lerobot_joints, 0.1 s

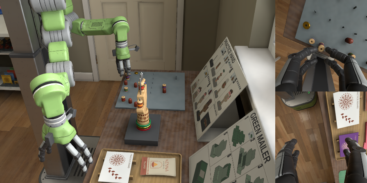R joints 72 -14 56 75 107 163 46, 200 -564 135, 0 1 -100, 98 -20 0, 126, tips 18 -74 147, 18 74 147, -18 74 147, -18 -74 147. L joints -16 -64 59 103 138 122 -91, 251 146 56, 0 0 -100, 41 -91 0, 19, tips 18 18 145, 18 -17 145, -18 -18 145, -18 17 145. Torso joints 677. Base. Camera 533 -1164 771, -14 84 -53, 99 13 -5
{"right_j1.pos": 71.9, "right_j2.pos": -13.7, "right_j3.pos": 55.6, "right_j4.pos": 75.4, "right_j5.pos": 106.6, "right_j6.pos": 163.1, "right_j7.pos": 46.3, "right_grip.pos": 100, "right_thumb_x.pos": 18.4, "right_thumb_y.pos": -73.8, "right_thumb_z.pos": 146.7, "right_index_x.pos": 18.4, "right_index_y.pos": 73.7, "right_index_z.pos": 146.7, "right_middle_x.pos": -18.4, "right_middle_y.pos": 73.7, "right_middle_z.pos": 146.7, "right_ring_x.pos": -18.4, "right_ring_y.pos": -73.7, "right_ring_z.pos": 146.7, "left_j1.pos": -16.3, "left_j2.pos": -64.3, "left_j3.pos": 59.5, "left_j4.pos": 102.9, "left_j5.pos": 138.4, "left_j6.pos": 121.5, "left_j7.pos": -91.4, "left_grip.pos": 15, "left_thumb_x.pos": 18.3, "left_thumb_y.pos": 17.6, "left_thumb_z.pos": 145.4, "left_index_x.pos": 18.4, "left_index_y.pos": -17.0, "left_index_z.pos": 145.2, "left_middle_x.pos": -18.4, "left_middle_y.pos": -17.9, "left_middle_z.pos": 145.1, "left_ring_x.pos": -18.4, "left_ring_y.pos": 17.1, "left_ring_z.pos": 145.3, "t1.pos": 676.9, "forward.pos": 0.0, "left.pos": 0.0, "turn_left.pos": 0.0}

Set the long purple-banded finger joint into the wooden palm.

{"right_j1.pos": 71.9, "right_j2.pos": -13.6, "right_j3.pos": 55.4, "right_j4.pos": 75.4, "right_j5.pos": 106.6, "right_j6.pos": 163.0, "right_j7.pos": 46.4, "right_grip.pos": 100, "right_thumb_x.pos": 18.4, "right_thumb_y.pos": -73.8, "right_thumb_z.pos": 146.7, "right_index_x.pos": 18.4, "right_index_y.pos": 73.6, "right_index_z.pos": 146.7, "right_middle_x.pos": -18.4, "right_middle_y.pos": 73.6, "right_middle_z.pos": 146.7, "right_ring_x.pos": -18.4, "right_ring_y.pos": -73.6, "right_ring_z.pos": 146.7, "left_j1.pos": -16.5, "left_j2.pos": -62.2, "left_j3.pos": 56.6, "left_j4.pos": 101.5, "left_j5.pos": 140.4, "left_j6.pos": 118.1, "left_j7.pos": -89.3, "left_grip.pos": 20, "left_thumb_x.pos": 18.3, "left_thumb_y.pos": 20.4, "left_thumb_z.pos": 146.6, "left_index_x.pos": 18.4, "left_index_y.pos": -20.2, "left_index_z.pos": 146.4, "left_middle_x.pos": -18.4, "left_middle_y.pos": -20.6, "left_middle_z.pos": 146.2, "left_ring_x.pos": -18.4, "left_ring_y.pos": 20.4, "left_ring_z.pos": 146.4, "t1.pos": 677.3, "forward.pos": 0.0, "left.pos": 0.0, "turn_left.pos": 0.0}
